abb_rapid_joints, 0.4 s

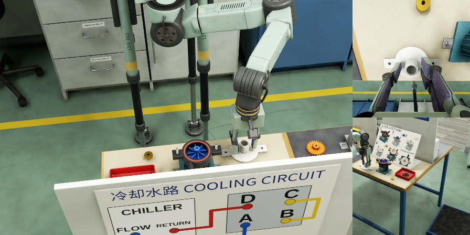R joints -75 103 82 109 75 93 -32, 662 148 39, 0 0 -100, -7 -100 0, 44. Torso joints 555. Camera 1504 -140 1115, -67 8 -73, 17 98 -5
MoveAbsJ [-75.1,102.8,82.4,109.3,75.2,92.9,-31.5], vmax, fine, tool0;
g_MoveTo 44.2;
Set_torso [555.2];

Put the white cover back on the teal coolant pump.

MoveAbsJ [-75.1,102.7,82.7,109.5,75.5,92.6,-32.0], vmax, fine, tool0;
